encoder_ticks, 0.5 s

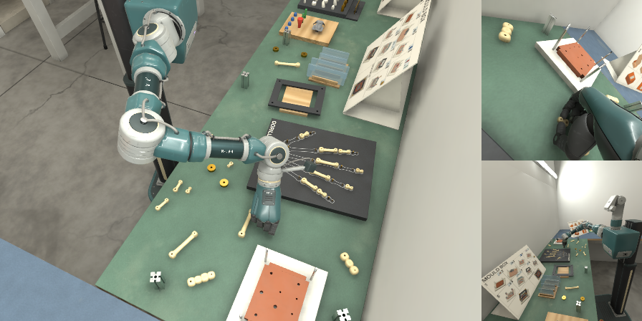R joints 102 80 -122 101 53 -84 115, 445 -515 -4, 0 1 -100, 6 -100 -1, 0, tips 17 35 106, 19 56 107, 6 43 71, -10 40 63, -21 40 57. Torso joints 656. Base. Camera 439 -959 877, -10 59 -80, 99 16 -1
3210,2963,664,3201,2653,1090,3358,0,17,35,106,19,56,107,6,43,71,-10,40,63,-21,40,57,656,0,0,2048

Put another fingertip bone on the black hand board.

3215,2966,669,3206,2655,1082,3353,0,18,38,105,19,53,107,6,45,67,-10,41,59,-21,41,54,656,0,0,2048
